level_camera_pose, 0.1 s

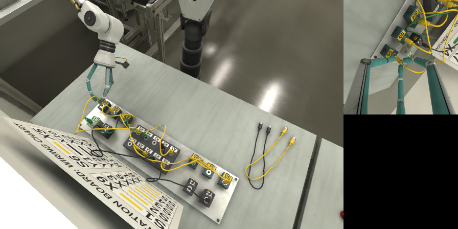R -323 608 388, -28 66 -70, -28 -75 -60, 19, tips 0 -22 200, 11 7 199, -12 7 200. Base. Camera 688, -2 89 46, 100 2 0
R419652347472566430472425440019t500500500i500500500m500500500 B500500500

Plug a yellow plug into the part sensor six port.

R419652346472566430472425440019i500500501m499500499
